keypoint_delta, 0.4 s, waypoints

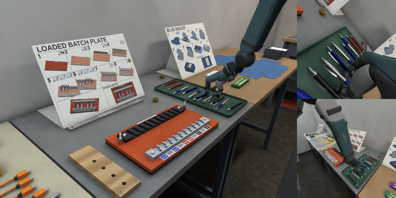R 318 441 1007, 8 99 9, -72 0 69, 14, tips 15 26 124, 15 68 126, 6 44 74. Base. Camera 460, 2 42 91, 100 -5 0

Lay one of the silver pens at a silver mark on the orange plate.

R501501501494500503505500492t500505500i500495500m500500500 B500500500
